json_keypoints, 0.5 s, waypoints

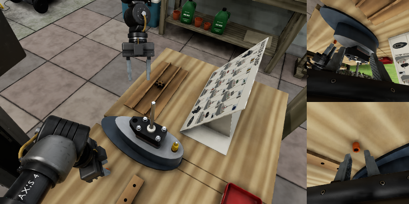R 408 42 849, 23 21 -95, -67 74 0, 28. L 403 346 980, 27 -57 -78, 91 42 0, 54. Base. Camera 602 -128 1468, -18 61 -77, 94 34 5
{"right": {"points": [379.5, 17.4, 962.7, 423.6, 24.6, 848.7, 391.5, 60.4, 848.7]}, "left": {"points": [371.1, 414.1, 1073.2, 437.1, 361.4, 980.1, 369.7, 329.8, 980.0]}, "base": [0.0, 0.0, 0.000]}

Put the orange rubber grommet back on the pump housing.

{"right": {"points": [383.2, 17.6, 941.3, 427.0, 24.5, 827.2, 394.8, 60.4, 827.2]}, "left": {"points": [371.2, 414.0, 1073.2, 437.1, 361.4, 980.1, 369.7, 329.8, 980.0]}}
